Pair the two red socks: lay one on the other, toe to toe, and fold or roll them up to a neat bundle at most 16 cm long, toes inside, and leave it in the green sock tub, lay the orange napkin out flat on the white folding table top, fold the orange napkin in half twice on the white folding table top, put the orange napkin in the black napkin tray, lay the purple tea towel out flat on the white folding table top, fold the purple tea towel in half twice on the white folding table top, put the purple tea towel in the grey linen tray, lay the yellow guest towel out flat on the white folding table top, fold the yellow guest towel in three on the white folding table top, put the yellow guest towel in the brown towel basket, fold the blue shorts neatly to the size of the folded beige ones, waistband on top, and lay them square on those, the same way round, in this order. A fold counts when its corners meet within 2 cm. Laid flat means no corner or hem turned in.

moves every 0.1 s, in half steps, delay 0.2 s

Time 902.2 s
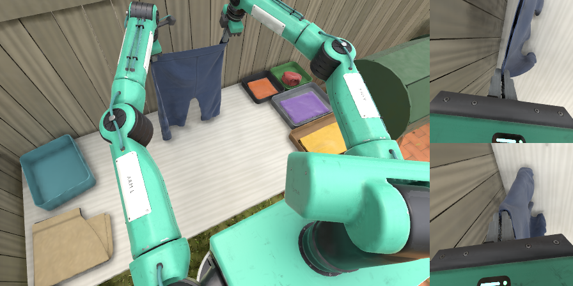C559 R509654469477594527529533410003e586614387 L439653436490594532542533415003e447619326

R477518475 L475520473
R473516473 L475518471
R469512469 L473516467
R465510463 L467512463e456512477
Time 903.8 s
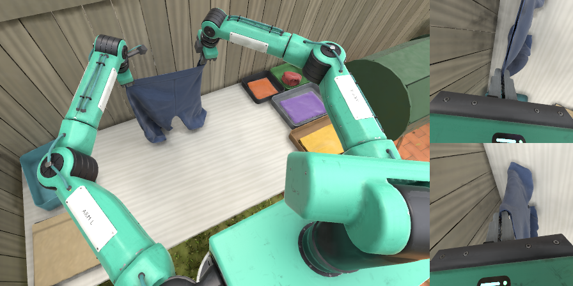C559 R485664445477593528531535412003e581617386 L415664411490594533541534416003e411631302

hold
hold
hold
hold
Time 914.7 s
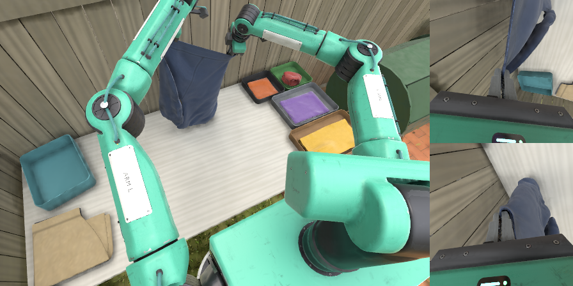C559 R515662455481590540509542410003e607616387 L454626425458584535507542409003e443604322

R503522462500496498500e510510500 L493534456500502496500
R501522460500496498500e508510500 L493536454500502496500
R503522460500496498500e512510498 L493534456500500496500
R503522460502496498500e506510500 L495536456500500496500
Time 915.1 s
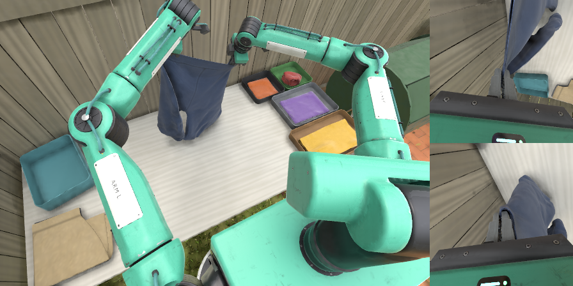C559 R517668448481590540512542410003e612618386 L454635417460585536506541409003e433610317

R499522462502496498500e504510500 L493542456502500494500
R495520460502496498500e502508500 L487548454502500494500
R495516458502496498500 L483550454502502492500
R495516458502496498500 L483550452502502492500
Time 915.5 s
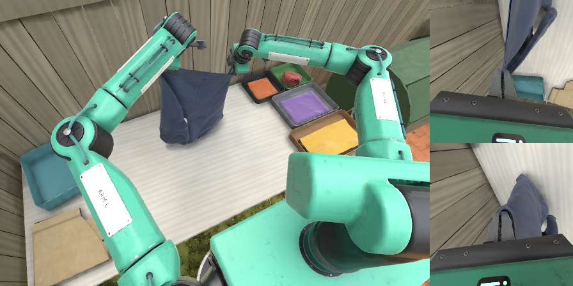C559 R517673440481590540515543411003e616619386 L453644409463586537507542409003e423616312

R497516458502494498500 L487548452502500492500
R499516458502494500500 L489548454502500492500
R499518460502496498500 L489548458502498492500
R499520460502496498500 L491550458502498492500
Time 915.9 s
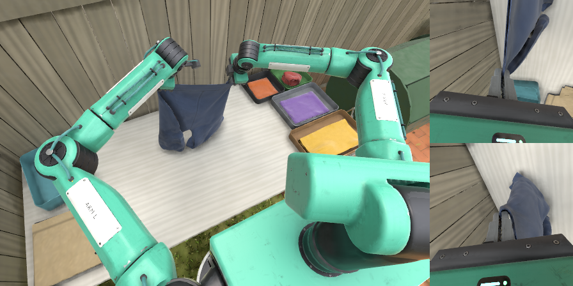C559 R516677432481589540519544412003e617621386 L450655399468587538509543410003e413624304

R497520460502494498500 L491550458502498490500
R497520460502494498500e496504502 L491552456502498490500e471532463
R497520462502494496500e494502502 L493552456502498490500e473530461
R499518462502494496500e494506502 L495552458502498492500
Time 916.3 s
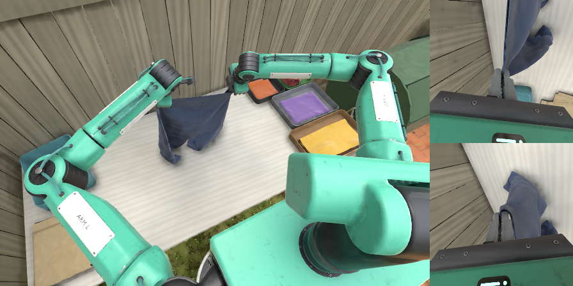C559 R516682423480589541523545413003e619623385 L448666391474588539513544411003e406632296

R501520462502494498500e496510502 L497548458502496492500
R505522462502494498500e500510500 L501546460504494492500
R507524462502494498500e500510500 L505546462504494492500
R507524462502494498500e500514500 L507550464504494492500
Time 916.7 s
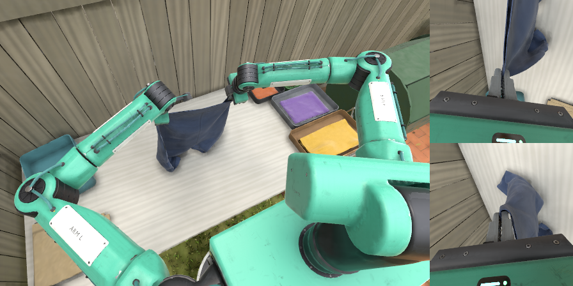C559 R515687416480589541527546415003e618624385 L447678382478589540517544412003e400638287

R505520464502494498500e502510500 L505544466504494492500
R507520466502496498500e498512500 L505546466504496492500e491530470
R504510478502498498500e498508502 L503526476
Re496498500 L502506490502498498500
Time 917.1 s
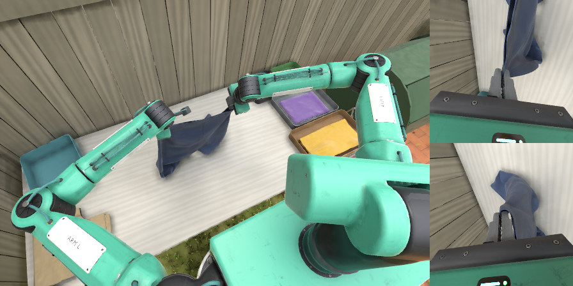C559 R516692408479588542531546417003e619626385 L448688375482589543524546414003e397646281

hold
hold
hold
hold
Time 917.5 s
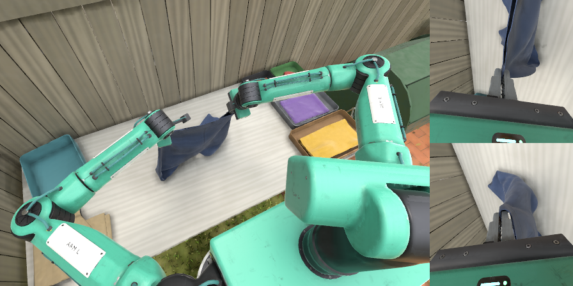C559 R517694405480588542533547418003e619626385 L448693372483589543526546415003e396649278

hold
hold
hold
hold
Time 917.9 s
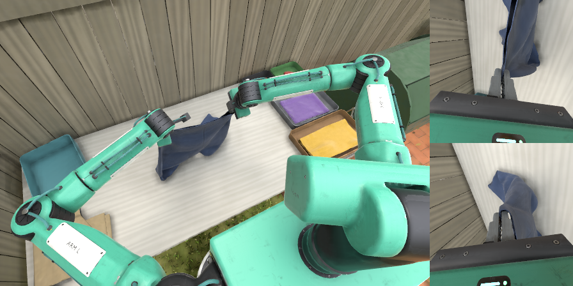C559 R517694406480588542533547418003e619626385 L448692372483589543526546415003e396648278

hold
hold
hold
hold
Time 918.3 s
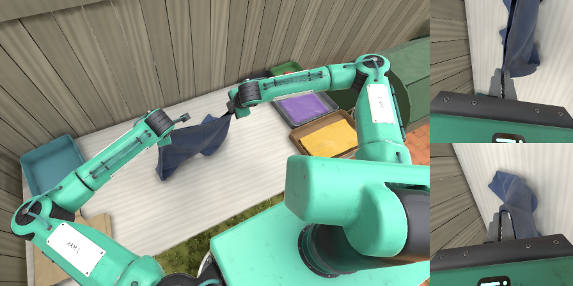C559 R517694406480588542533547418003e619626385 L448692372483589543526546415003e396648278

hold
hold
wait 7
R506512482502494498500 L506514482502498498500
R513528466504488496500 L511532466504494496500
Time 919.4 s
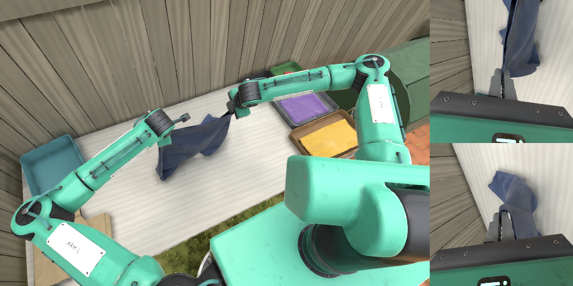C559 R517694406480588542533547418003e619626385 L448692372483589543526546415003e396648278

R517534458506486494500e508530498 L513542458504492496500e498518486
R517532460506486492500e510542496 L515540460504492496500e498526480
R517536462504486492500e512552496 L515538462504492496500
R517538462504486494500e514556492 L517540462504492496500
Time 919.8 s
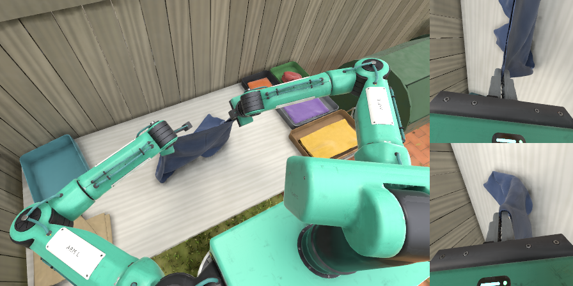C559 R519700399479588543541548422003e621629385 L450699366483588545531548418003e395651274

R521542456504488494500e518566488 L519544460
R523540454504488494500e518568484 L519540456502496498500
R523542454504488494500e518570482 L521542454
R523542452504488494500e518568480 L521542454
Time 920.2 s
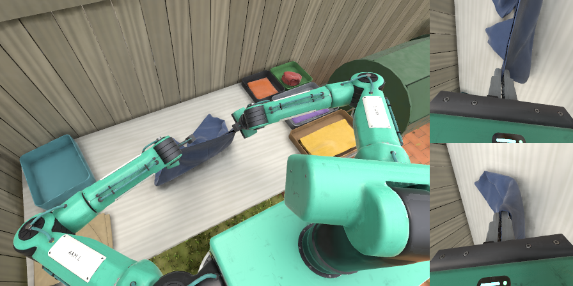C559 R523708391479587544550548428003e624641383 L454708358484587546535549420003e395657269

R523542452504488494500e516560480 L523544454
R523542452504488494500e516556478 L523544454502498500500
R521542456504490494500e512544480 L521542454
R521542456504490494500e510534484 L519542452502498500500
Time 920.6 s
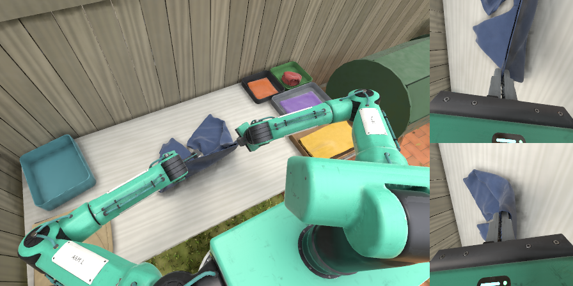C559 R528718381478587544558548434003e629655379 L458718349484587546537549421003e395663265

R523544454504488494500e514542478 L519544452
R523544454504488494500e517544476 L519542454500498500500
R523542458504490496500 L521540456
R523540462504492496500 L521538458
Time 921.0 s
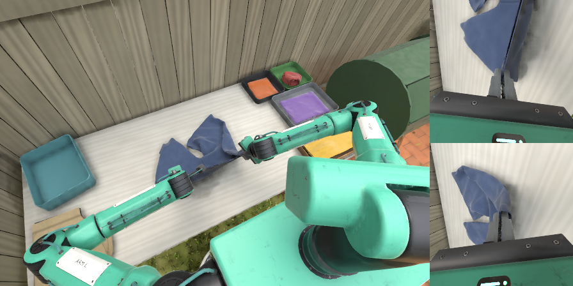C559 R532727372478587545565547440003e632665375 L463728339483587547538550422003e396669261

R523540460502492494500 L521538458
R523540460502492494500e515538474 L519536456
R523540458502492496500e517538470 L517536456
R523540458502492496500 L515538458
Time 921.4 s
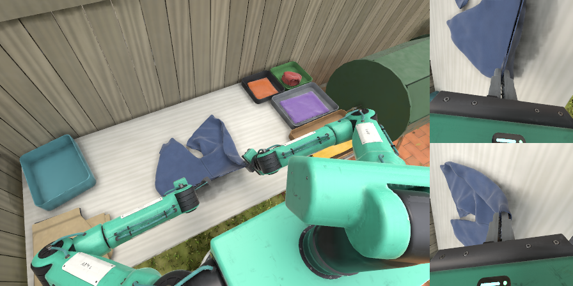C559 R536736364478586545570546446003e634671370 L467736330483587547538550422003e398675257

R521538460502492494500 L515540458
R521540460502492494500 L515544458
R521538458502492494500 L517542458
R523538458502492494500 L519542458
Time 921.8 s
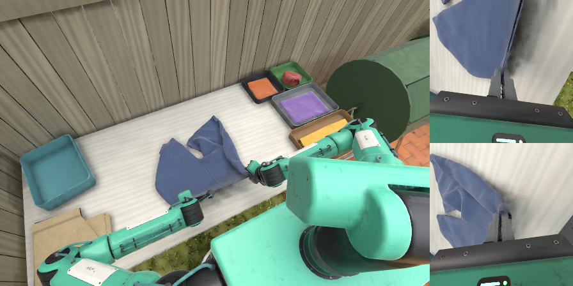C559 R540745355478587545575545451003e637678365 L471745322483587547538550422003e400680253

R523540460502492496500e513528474 L519540458e510522486
R523540460502494496500e515532468 L517538460e510518488
R525540461502494496500 L517540460e512520486
R525540461502494496500 L517540458e512522482
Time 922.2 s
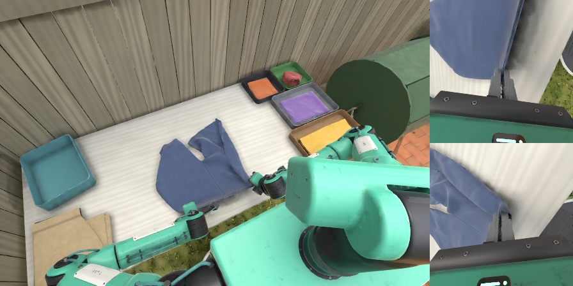C559 R544753347477587545578543456003e638684361 L476754313483587547538550422003e403686249

R523542460502494496500 L515540460e514522482
R521536464502496496500 L513538464e512520484
R516524478502496496500 L509524476e508512492
R510510492500498496500
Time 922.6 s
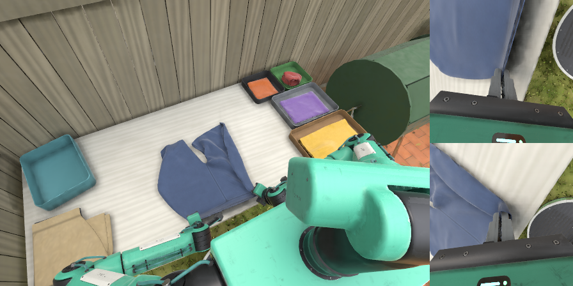C559 R548762338477586545581543460003e640689355 L480762305483587547538550422003e406691245

hold
hold
R504498500
L496500498
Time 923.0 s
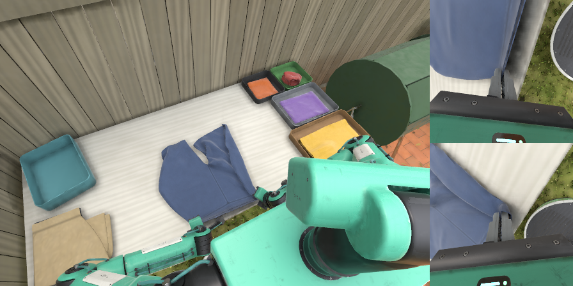C559 R549764336477586545582542461003e640690354 L481764303484587547538549422003e407692244

L496500500
R506500504 L496500502 B499501500
R506500508 L498498506 B498502500
R506500512 L500498510 B496503500
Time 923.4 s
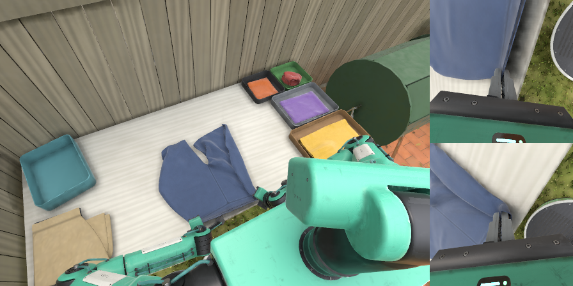C559 R549764336477586545582542461003e640690354 L481765303484587547538550422003e407692244

R508500514 L500498512 B494504500
R510500518 L500498516 B493506500
R510498520 L502498520 B492507500
R509498524 L501500524 B491507501
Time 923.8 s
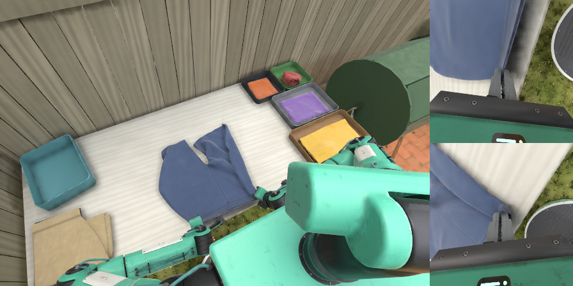C559 R550764336477586545582542461003e641689352 L481764303484587547538549422003e407693244

R509500528 L501500526 B490508501
R511500530 L503498528 B489509500
R511498532 L505498528 B488510500
R513498532 L503498530 B488510501
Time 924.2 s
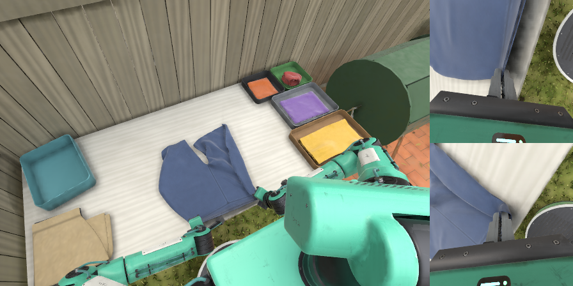C559 R549764337477586545582542461003e642686349 L481765304483587547538549422003e407694242

R513500534e508476512 L503498532 B488510501
R511500534 L503498532 B488510500
R513500536 L503498534 B487511500
R513500534 L505498532 B487511500
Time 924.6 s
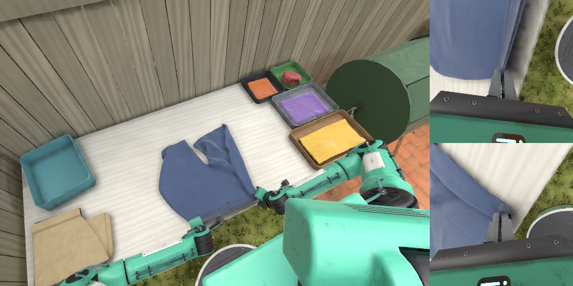C559 R549764337477586545582542461003e642683344 L481765304483587547538550422003e408695240

R511498532 L503498530e507498528 B488510501
R511498530 L503498530e507498528 B489509501
R511498530 L503498528e507500524 B490508500
R511498528 L501498526 B490508500
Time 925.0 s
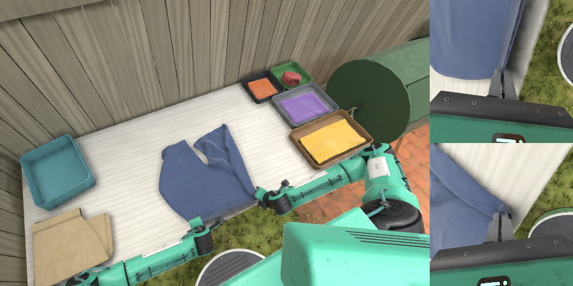C559 R549764337477586545582542461003e643679338 L481764304483587547538550422003e409696238

R509498524 L502496522 B491507500
R510498522 L502498518 B492506500
R508498518 L500498514 B494505500
R506500514 L498498512 B496504501
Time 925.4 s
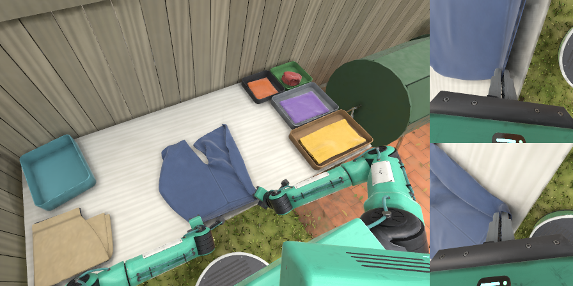C559 R550764337477586545582542461003e643676333 L481764304483587547538549422003e409696237

R506500510 L498498510 B497503500
hold
hold
R504498502
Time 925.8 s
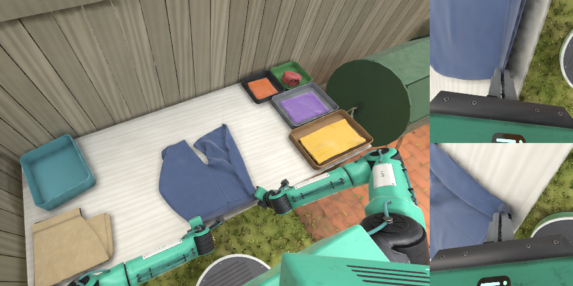C559 R549764337477587545582542461003e643675331 L481765304483587547538549422003e410696236

hold
hold
hold
R504498488506500502500 L504502486508500504500
R510500480510502504500 L507508476516500508500
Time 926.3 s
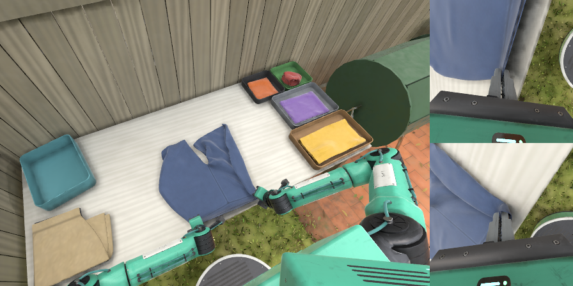C559 R550764337477586545582542461003e643675331 L481765304483587547538550422003e410696236

R515500476510502504500 L509508472518498508500
R517500474512502504500 L511508474520498510500
R519500468516502504500 L513512470524498515500
R517498462520500506500 L515514466530500517500
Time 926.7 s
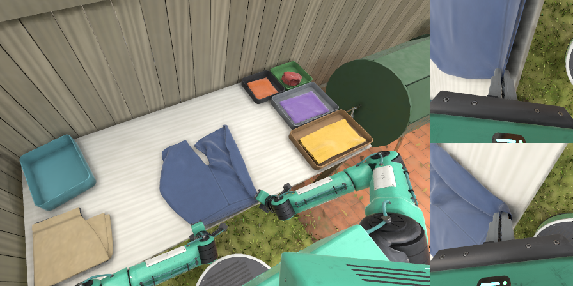C559 R551764334475583549580546463003e645677328 L482766300480582554536557427003e411699233

R505488464520500508500 L511510472534500517500
R489478468518500508500 L504506480536500517500e524524485
R467468473514500506500e490534480 L502502492534500517500e522520494
R449460473510500506500 L500500498530500515500e522516498
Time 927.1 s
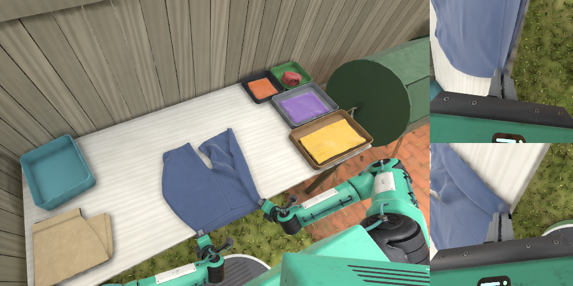C559 R554763327471575559578554469003e647681323 L485769294472566569529575440003e417706228

R435458469510500504500 L500500498520500510500
R429462464510500504500 L500500498510500504500
R429470462506500504500e436554497
R431476464506500504500e432548499
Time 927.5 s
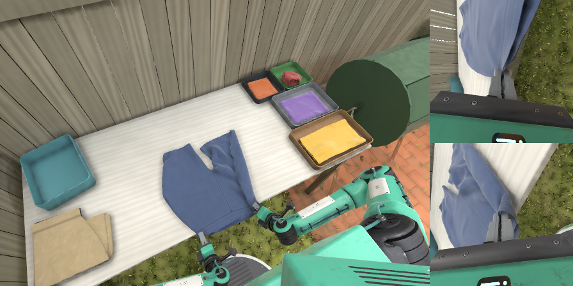C559 R544756321468569565575560474003e642690320 L486769293466548581521588457003e421709227

R437484467
R447494469504500502500
R468498479 L500498498
hold
